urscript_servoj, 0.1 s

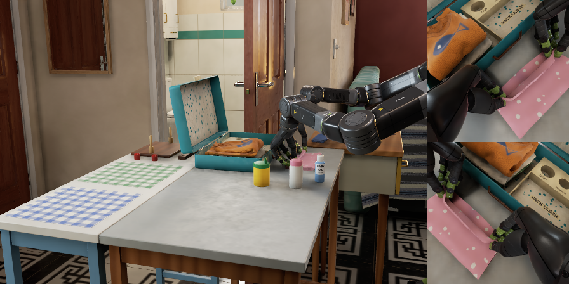R joints 63 32 -62 86 67 -72 35, 534 -98 30, -36 22 -91, 91 29 -29, 2, tips 15 34 126, 22 50 125, 3 51 126, -12 47 122, -28 49 110. L joints 64 26 -61 81 65 -73 34, 539 58 30, -37 -20 -91, -90 33 29, 0, tips 15 -37 126, 22 -49 125, 3 -50 126, -13 -47 122, -27 -49 109. Torso joints 248. Base. Camera 239 1677 460, 34 -92 -22, -94 -34 -2
servoj([1.1059, 0.5645, -1.0739, 1.4932, 1.1628, -1.2507, 0.6119]) # right
rq_move(251) # right
set_thumb([0.015, 0.034, 0.126]) # right
set_index([0.022, 0.050, 0.125]) # right
set_middle([0.003, 0.051, 0.126]) # right
set_ring([-0.012, 0.047, 0.122]) # right
set_little([-0.028, 0.049, 0.110]) # right
servoj([1.1170, 0.4513, -1.0676, 1.4205, 1.1268, -1.2761, 0.5937]) # left
rq_move(255) # left
set_thumb([0.015, -0.037, 0.126]) # left
set_index([0.022, -0.049, 0.125]) # left
set_middle([0.003, -0.050, 0.126]) # left
set_ring([-0.013, -0.047, 0.122]) # left
set_little([-0.027, -0.049, 0.109]) # left
set_torso([0.248])
set_base([0.000, 0.000, 0.0000])

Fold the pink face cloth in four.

servoj([1.1194, 0.5411, -1.0717, 1.4367, 1.1914, -1.2692, 0.5837]) # right
rq_move(255) # right
set_thumb([0.017, 0.054, 0.120]) # right
set_index([0.021, 0.041, 0.123]) # right
set_middle([0.004, 0.046, 0.124]) # right
set_ring([-0.012, 0.048, 0.122]) # right
servoj([1.1250, 0.4327, -1.0629, 1.3719, 1.1529, -1.2847, 0.5677]) # left
set_thumb([0.016, -0.055, 0.120]) # left
set_index([0.020, -0.041, 0.122]) # left
set_middle([0.004, -0.047, 0.124]) # left
set_little([-0.028, -0.049, 0.109]) # left
set_base([0.000, 0.000, 0.0003])
